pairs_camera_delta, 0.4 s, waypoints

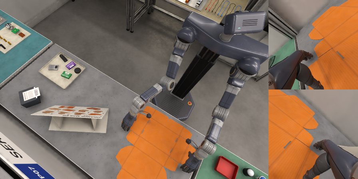R -23 254 1156, 0 35 94, -55 78 -29, 96, tips 15 -12 123, 21 106 124, 4 106 125, -13 107 122, -28 104 102. L 358 489 1064, 0 35 94, 55 -78 29, 96, tips 15 12 123, 21 -106 124, 4 -106 125, -13 -107 122, -28 -104 102. Base. Camera 1183, 5 -43 -90

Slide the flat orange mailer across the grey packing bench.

R: position x=+13 y=-14 z=+23 thumb thumb_x=+0 thumb_y=+0 thumb_z=+0 middle middle_x=+0 middle_y=+0 middle_z=+0 ring ring_x=+0 ring_y=+0 ring_z=+0 | L: position x=+14 y=-13 z=+23 rotation rx=-0.3 ry=+0.1 rz=-0.6 thumb thumb_x=+0 thumb_y=+0 thumb_z=+0 | base forward=+0 left=+0 turn_left=+0.0
